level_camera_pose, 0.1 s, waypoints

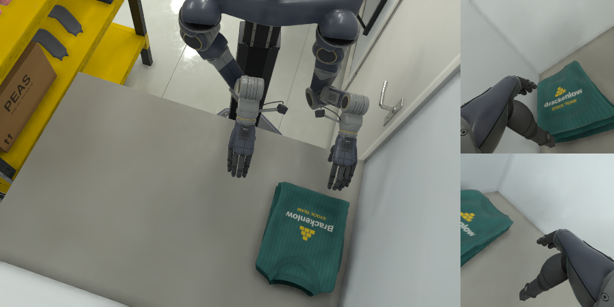R 118 1125 475, -1 99 -16, -13 -16 -98, 96, tips 15 -12 123, 21 101 126, 4 106 125, -13 107 122, -28 104 102. L 412 1170 454, -6 95 -32, 16 32 93, 96, tips 15 12 123, 21 -106 124, 4 -106 125, -12 -107 122, -28 -105 102. Base. Camera 1409, 6 91 40, 100 -6 0
R529781369499599484487484402096t500500500i500500500m500500500r500500500l500500500 L603792364494595468516532593096t500500500i500500500m500500500r500500500l500500500 B500500500

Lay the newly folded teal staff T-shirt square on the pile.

R527780368498599486487486402096t501499500i500504499l500501500 L602792364495595470516531594096
